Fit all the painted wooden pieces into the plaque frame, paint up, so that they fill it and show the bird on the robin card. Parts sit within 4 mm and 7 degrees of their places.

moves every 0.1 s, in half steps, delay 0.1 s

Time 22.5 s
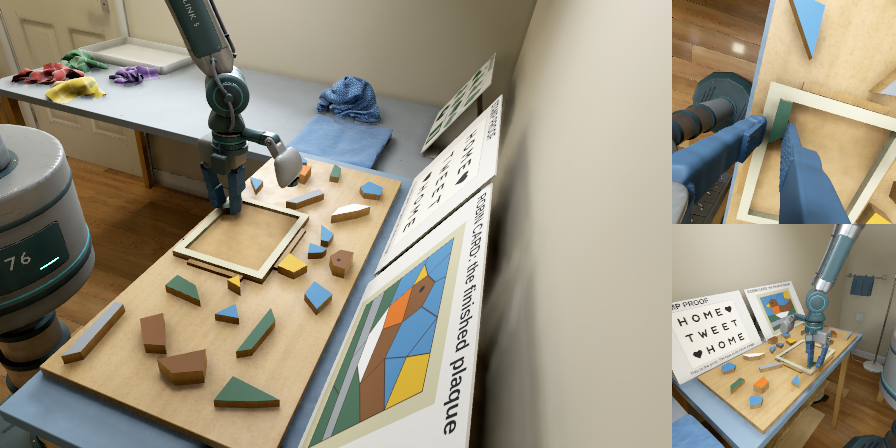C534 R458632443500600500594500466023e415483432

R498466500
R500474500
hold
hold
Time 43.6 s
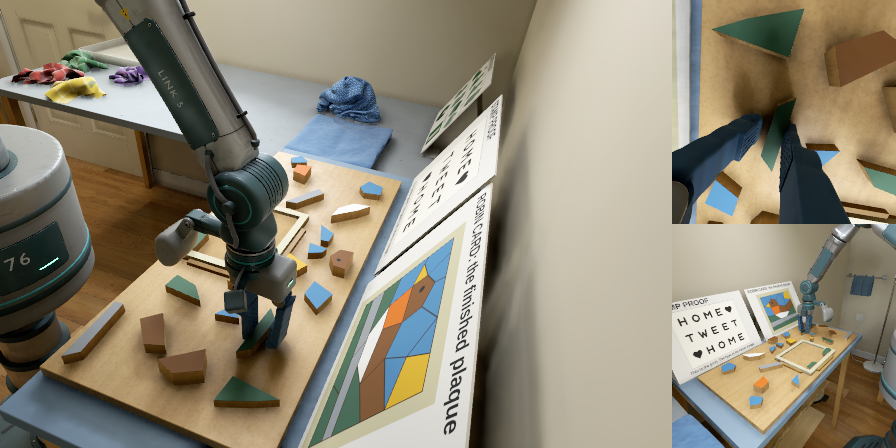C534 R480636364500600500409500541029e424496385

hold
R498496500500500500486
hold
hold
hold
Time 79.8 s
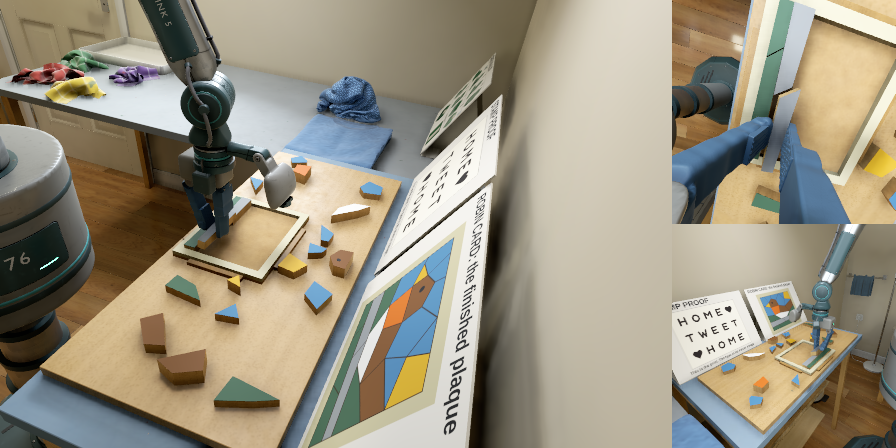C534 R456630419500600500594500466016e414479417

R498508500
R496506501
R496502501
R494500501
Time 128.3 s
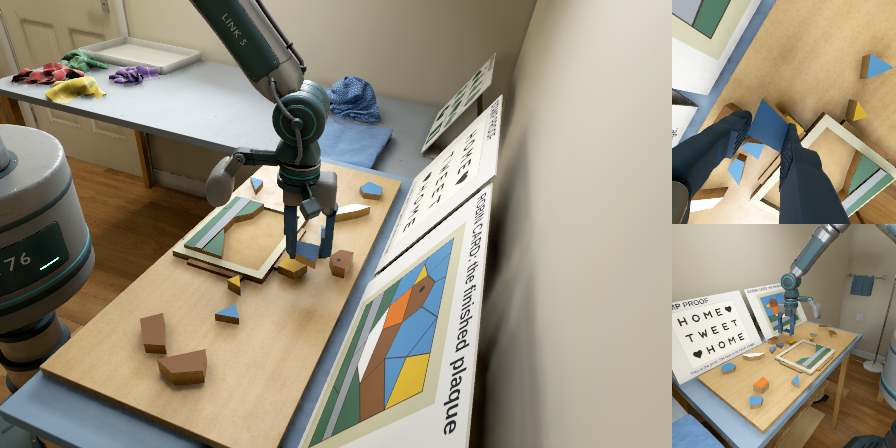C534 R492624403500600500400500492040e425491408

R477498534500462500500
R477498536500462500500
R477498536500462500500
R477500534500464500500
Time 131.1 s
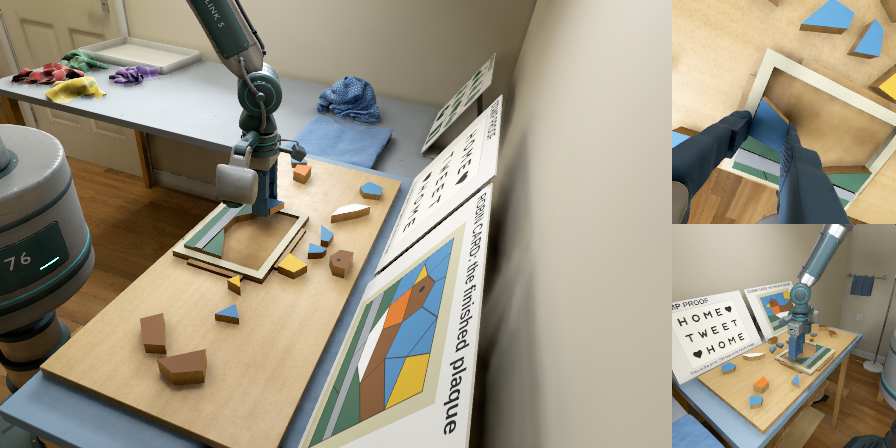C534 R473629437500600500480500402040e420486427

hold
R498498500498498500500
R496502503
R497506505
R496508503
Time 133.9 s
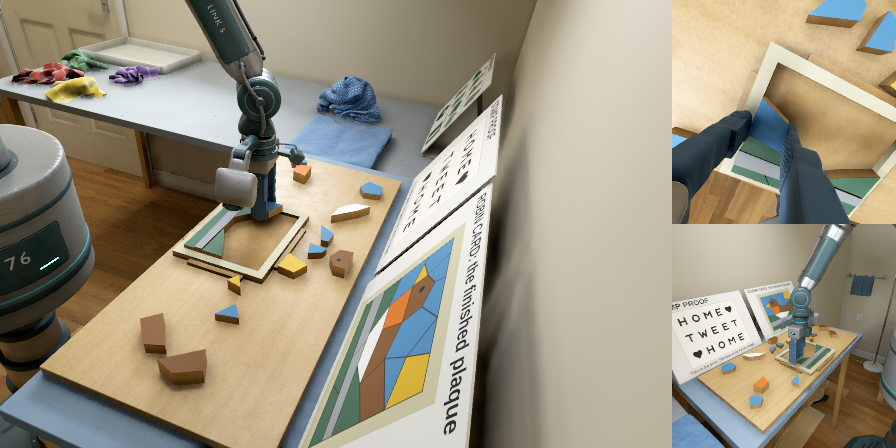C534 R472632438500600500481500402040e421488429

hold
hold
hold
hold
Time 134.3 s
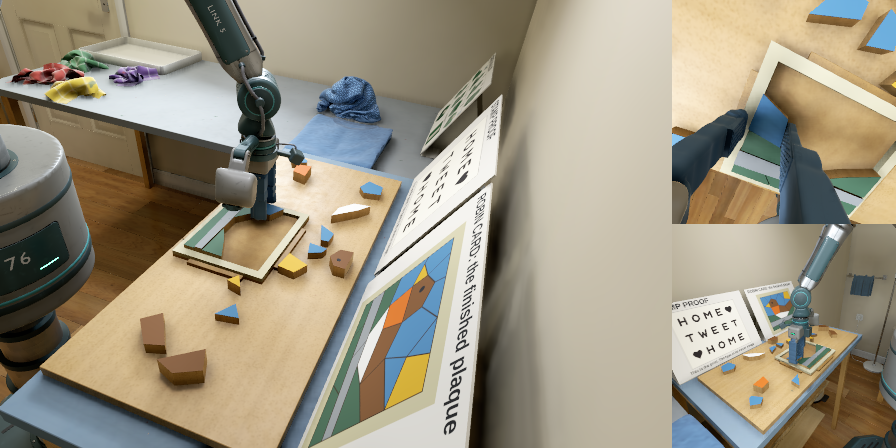C534 R472632438500600500481499402046e421488429

hold
hold
R498496500
hold
R498496502
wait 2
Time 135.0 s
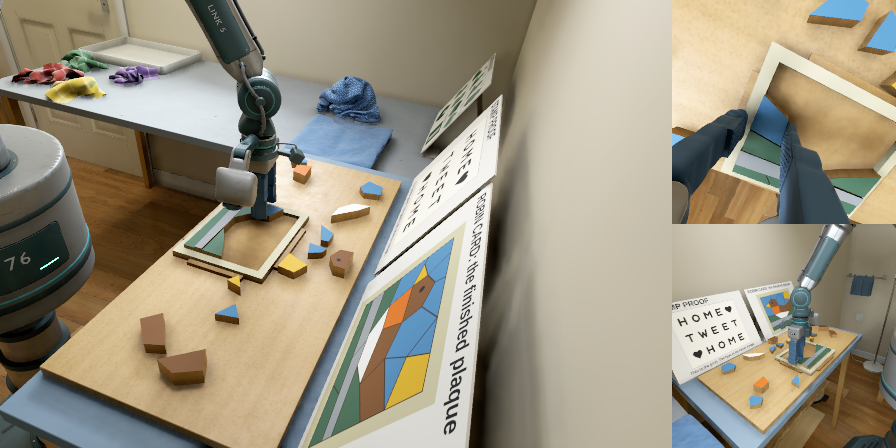C534 R472632439500600499481499402046e421488429

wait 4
R496496499
R496492499
R496482499
R498476498
R498474498
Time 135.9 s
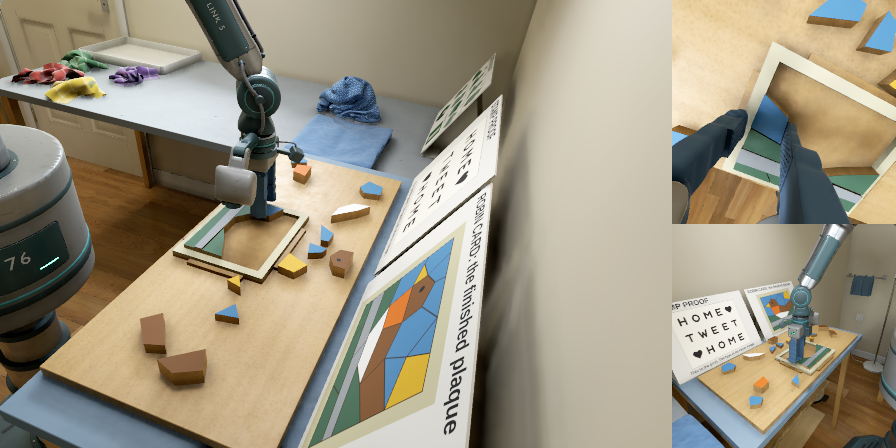C534 R472630439500600499481499402046e419486428

R500478498
R498486498
R498492498
hold
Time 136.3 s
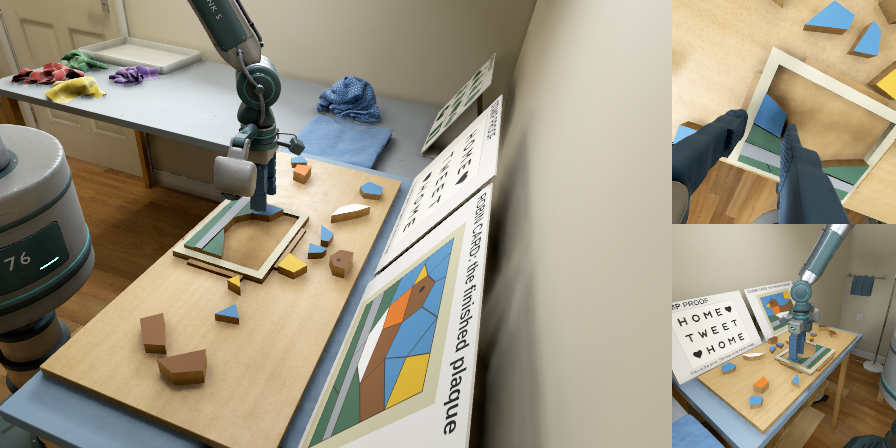C534 R472627438500600499481499402046e418484428

hold
hold
R498488500
R498480502
R499478506500504500500
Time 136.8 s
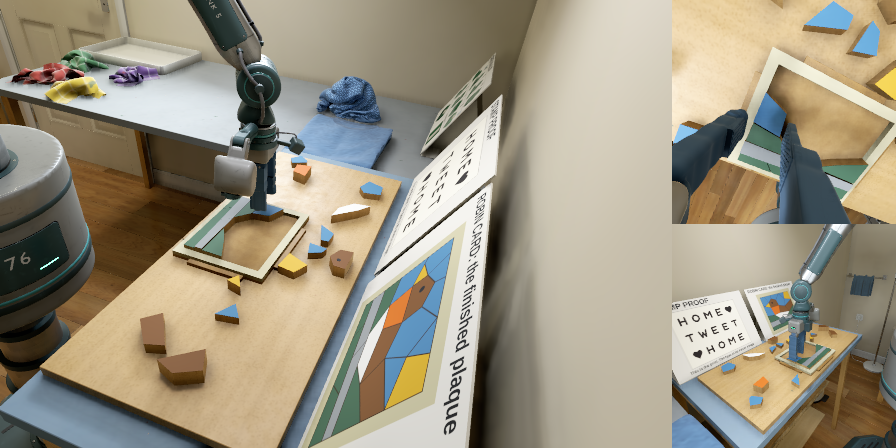C534 R472625438500600499481499402046e417483428

R499484508500508500500
R501490510500512500500
R502496514500516500500
R503498520500522500500
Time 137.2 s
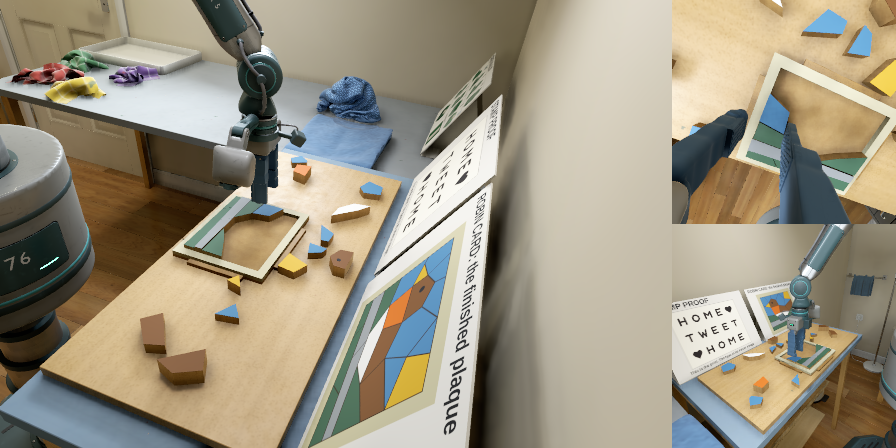C534 R473623440500600499475499403046e416483429

R502498526500528500500
R505496532500534500500
R505494536500538500500
R506494538502542500500
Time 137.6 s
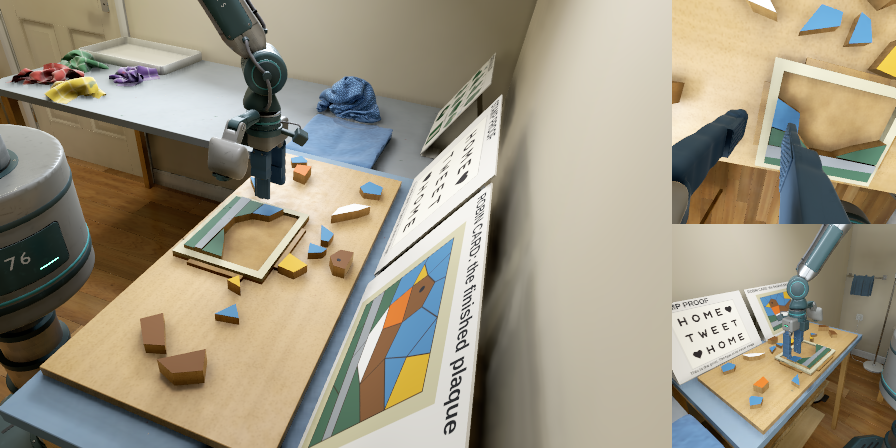C534 R474623445500600499457499410046e416484431

R508496541502544498500
R509500543500548498500
R507502547500548500500
R507500545502548500500
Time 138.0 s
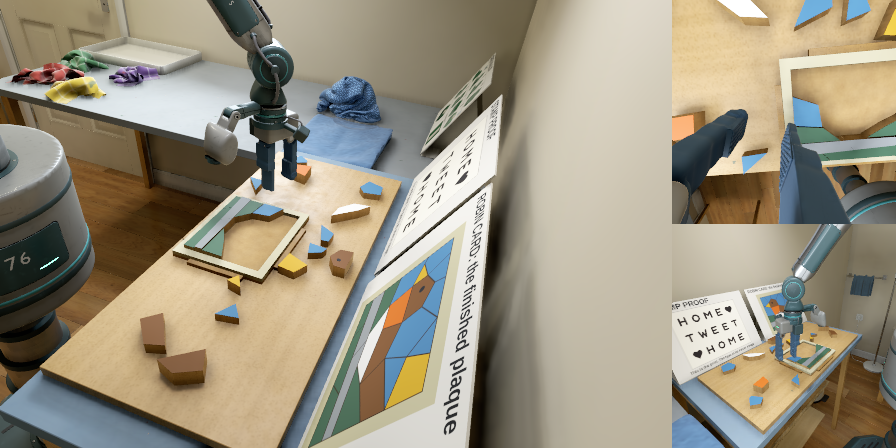C534 R476623455500600499427499432046e417486437

R509496545502548500500
R507496545500548500500
R507498547500548500500
R507498545502548498500
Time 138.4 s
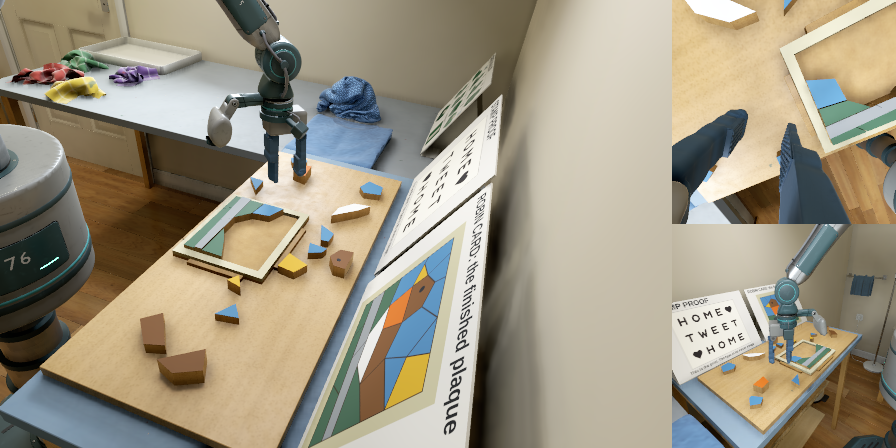C534 R478623465499600499408499461046e418489442

R507496544502548498500
R507496544502548500500
R507498545500548500500
R507498547500548500500
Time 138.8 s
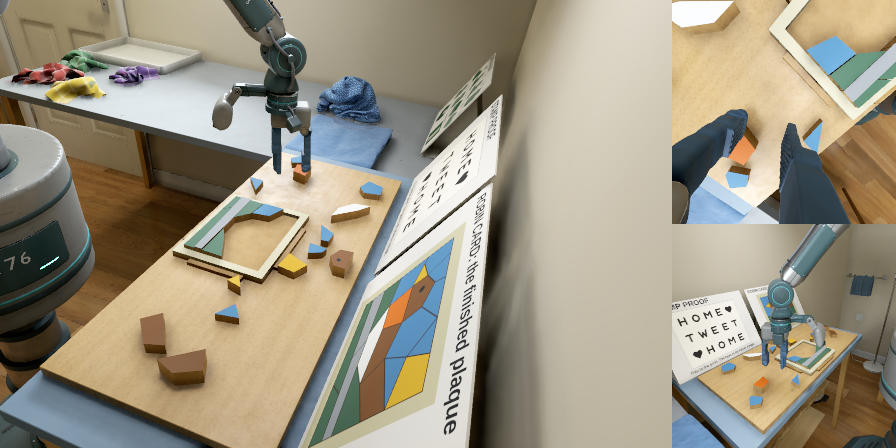C534 R480623474500600500400500496046e419492447

R505496546502548500500
R507496544502548500500
R511496543502548498500
R511496545500548498500
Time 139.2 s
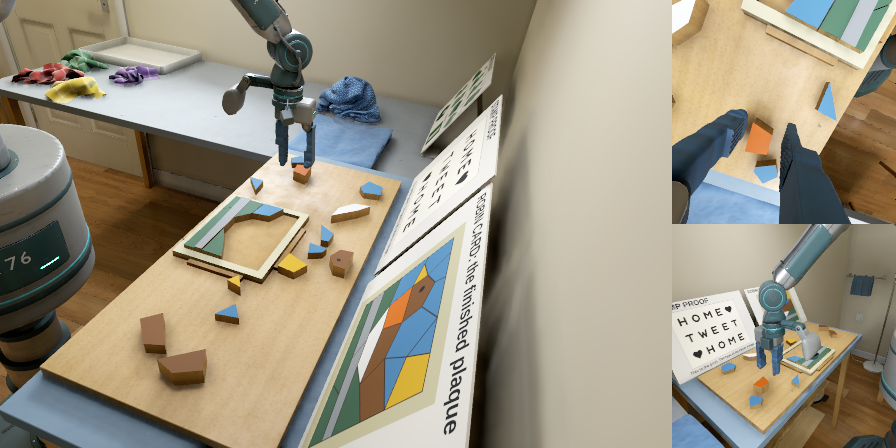C534 R482623484500600499405500531046e419495452

R511494543500548500500
R511494543502548500500
R509498543502548500500
R507500545502548498500
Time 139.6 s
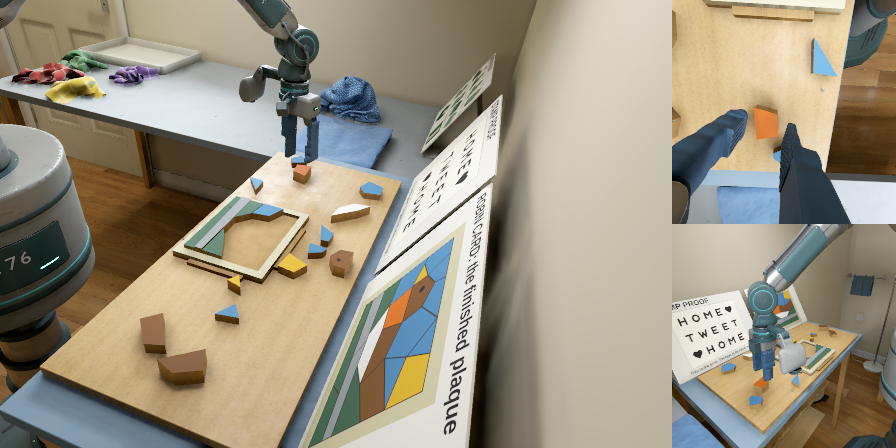C534 R485623493500600499422500562046e421499457

R505500546500546498500
R507498544500546500500
R510494541502544500500
R508496537502540498500
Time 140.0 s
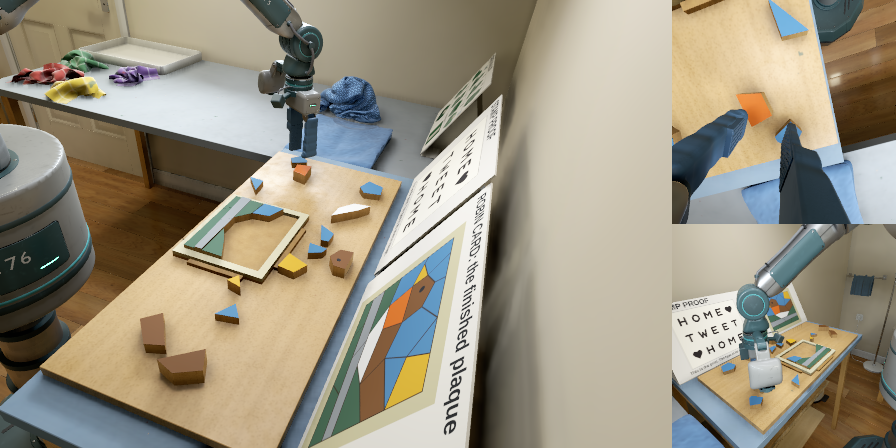C534 R487623503499600499448500585046e421504461

R503496536502536498500
R502498530500532500500
R504498526500526500500
R503500520502520500500
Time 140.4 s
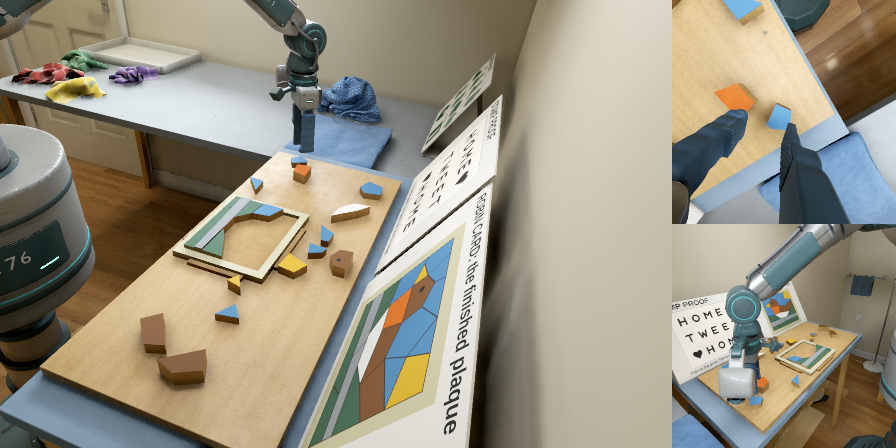C534 R489623509500600499469500595046e422507464

R500504516502516498500
R501510508500510498500
R501516504500506500500
R500518500
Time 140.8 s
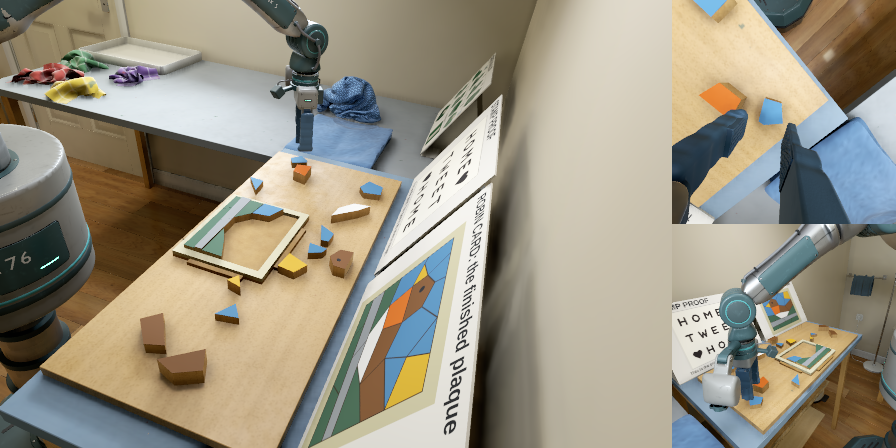C534 R490625513500600499481501598046e423511466

R498516498
R498508500
R496504501
hold
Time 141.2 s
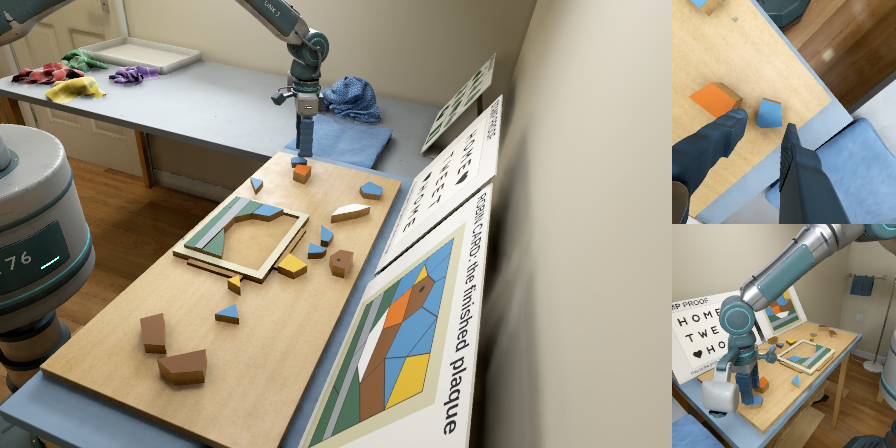C534 R490628513500600500482500598046e424513467

R496498501
R498496500
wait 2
R498498498
R496502499
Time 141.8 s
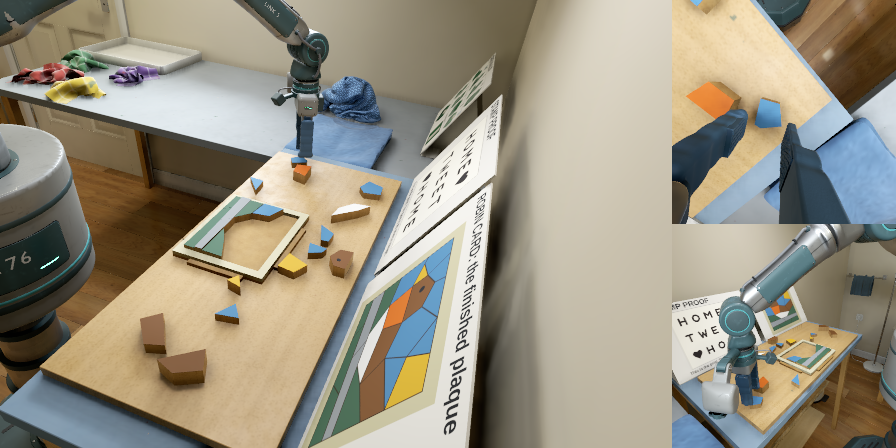C534 R490628513500600500482500598046e424513467

R498506498
R498508500
R500508500
R500508498
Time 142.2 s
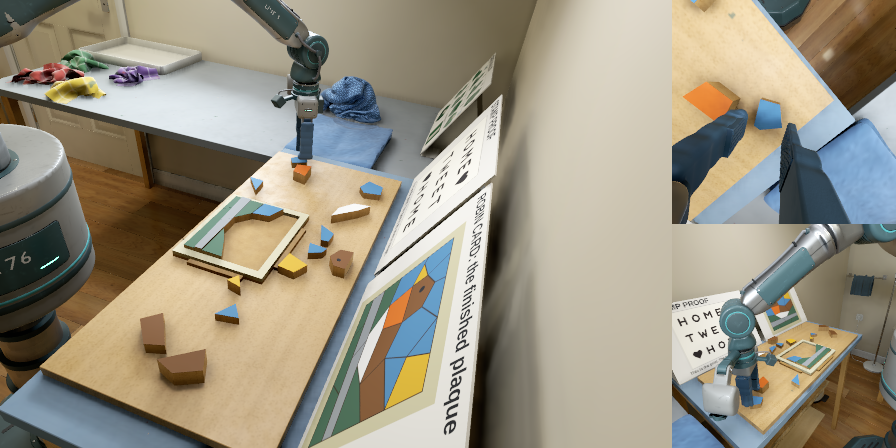C534 R490630513500600500482500598046e424514467

R498508498
R498508498
R496508499
R496508501
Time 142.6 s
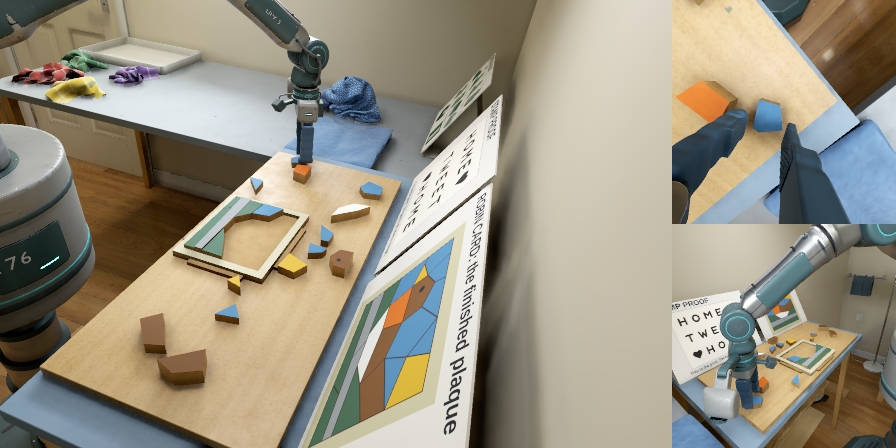C534 R490633513500600500482500598046e425516467

R496508501
R496508501
R498506498
R498504498
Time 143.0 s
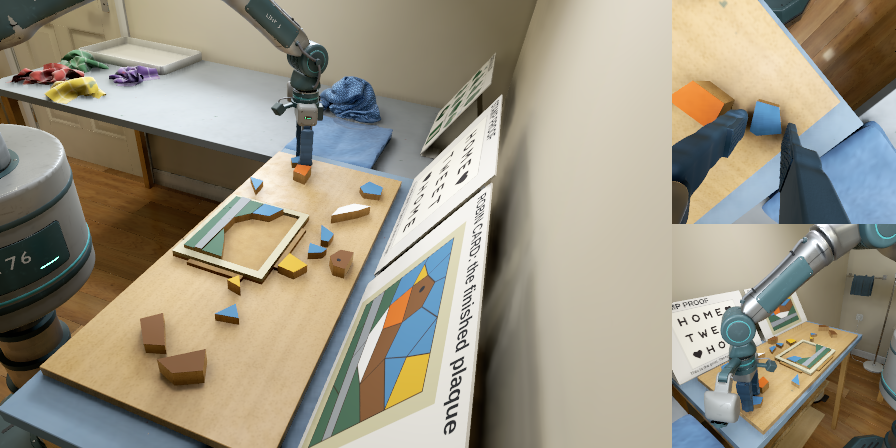C534 R490635513500600500482500598046e425517468

hold
R496498499
R496498499500500498488
hold
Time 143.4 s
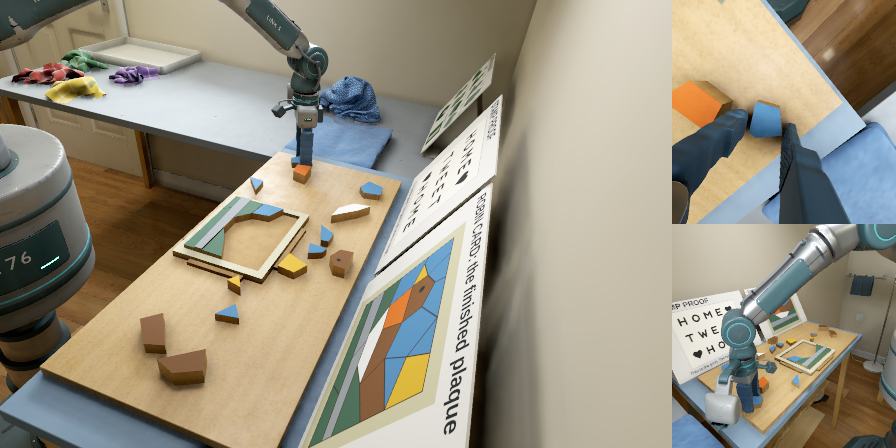C534 R490636513500600500482500598046e425517468

R498496500
hold
hold
hold
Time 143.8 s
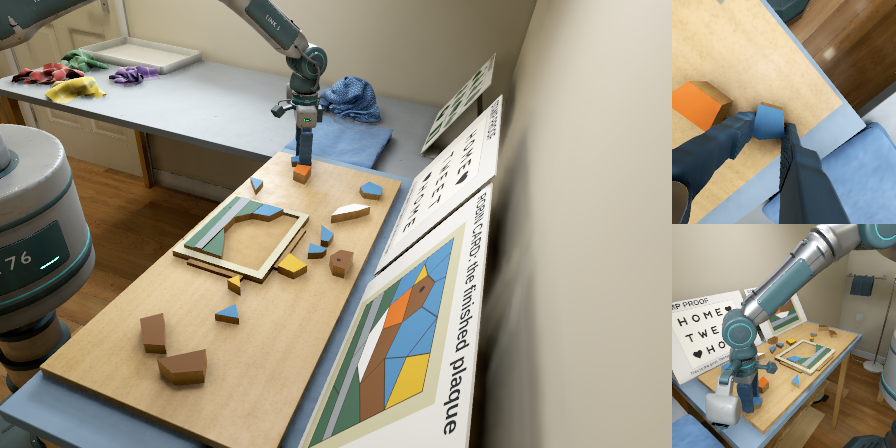C534 R490636513500600500482500598036e425517468

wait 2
R496486501
R496474501
R496462501
R496458499
R497458496500498500500
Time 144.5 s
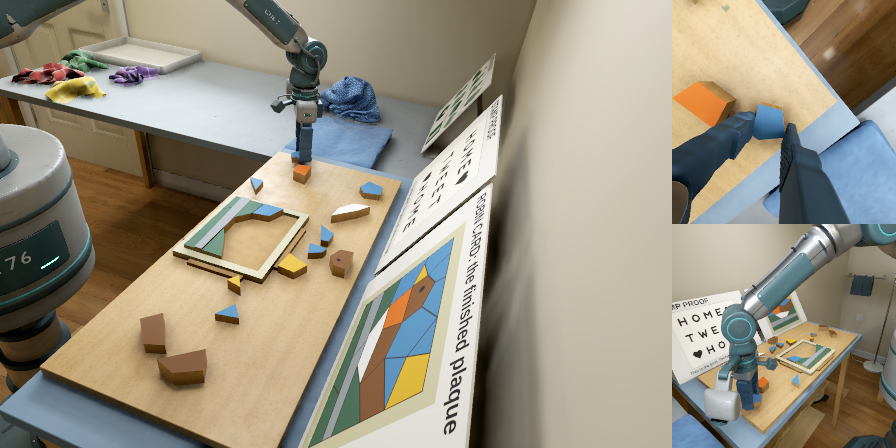C534 R490632513501600500482500598036e424514467

R497466494500496502500
R497478490500492502500
R496488484500488500500
R495496479500482500500
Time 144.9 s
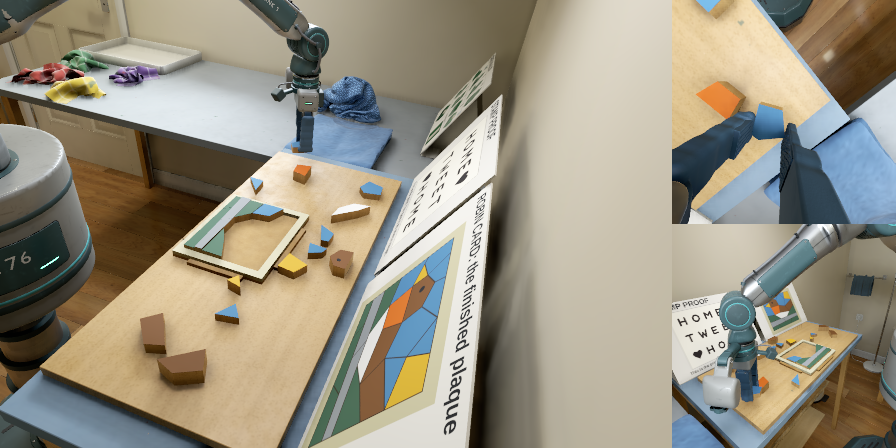C534 R490625512500600500478500597036e423510465

R494496475500476500500
R495496468500468500500
R494496462500464500500
R493498456500460500500
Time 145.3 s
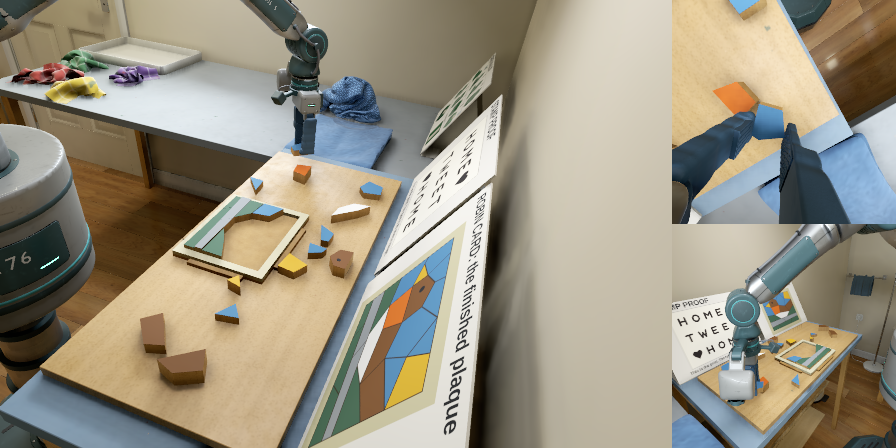C534 R489625506500600500459500591036e423506462

R495496452500456500500
R495496450498452500500
R494496448498452500500
R493494451500452500500
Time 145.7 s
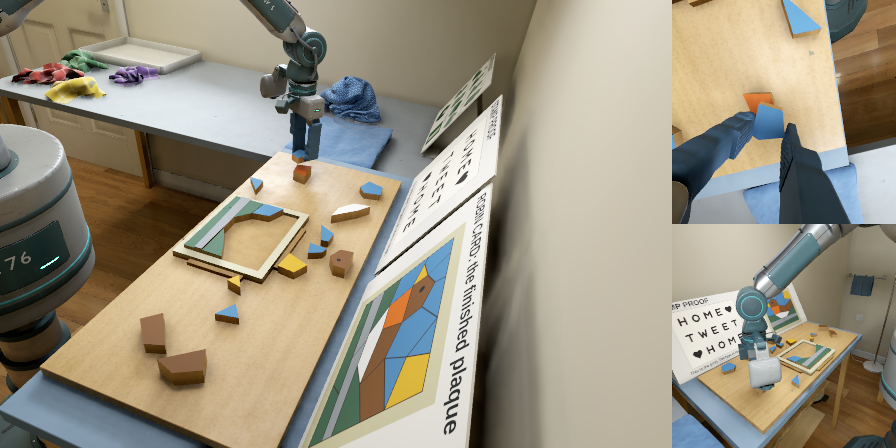C534 R489625496500600500431500573036e423502457

R493494451500452500500
R492496449500452500500
R492498449498452500500
R492498447498452500500
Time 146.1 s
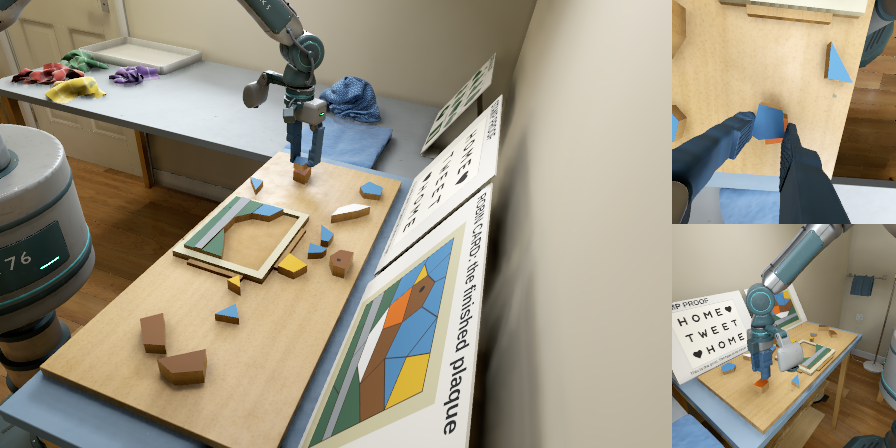C534 R488625486500600500410500544036e422498451

R492496449498452500500
R490498447500452500500
R490500447500450500500
R492498447498452500500
